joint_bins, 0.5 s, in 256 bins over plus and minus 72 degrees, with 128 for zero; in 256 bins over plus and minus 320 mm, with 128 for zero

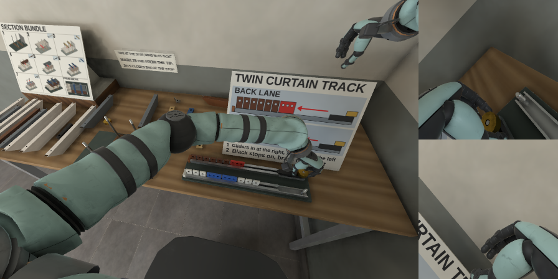R joints 95 72 -67 97 91 -76 69, 606 -232 339, 20 2 -98, 97 9 21, 26, tips 13 20 105, 18 58 106, 4 59 105. L joints 84 2 -78 61 104 -52 -5, 425 -225 49, -3 -1 -100, -4 100 -1, 21, tips 13 -16 105, 12 -62 105, 6 -37 62. Torso joints 268. Base. Head 12 46. Camera 124 13 549, 61 14 -78, 20 -98 -2

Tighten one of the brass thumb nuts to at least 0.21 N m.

128 128 128 128 128 128 128 82 128 128 128 128 128 128 128 128 128 128 128 128 128 128 128 127 47 128 126 128 128 127 128 128 128 128 128 128 128 128 128 128
